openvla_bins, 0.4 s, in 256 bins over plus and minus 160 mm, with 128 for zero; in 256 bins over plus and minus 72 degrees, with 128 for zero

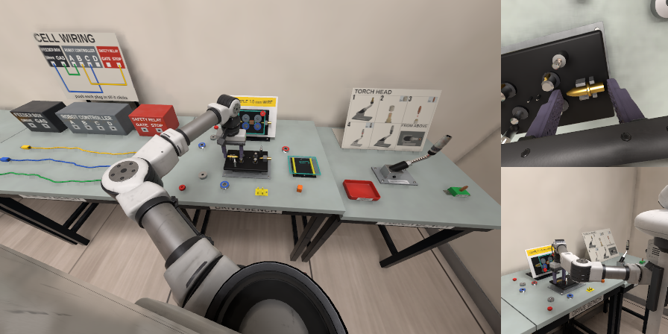R -75 -51 727, 0 69 72, -100 -5 5, 59. Base. Camera 551, 0 -69 -72

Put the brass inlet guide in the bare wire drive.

128 125 125 128 128 128 118 128 128 128
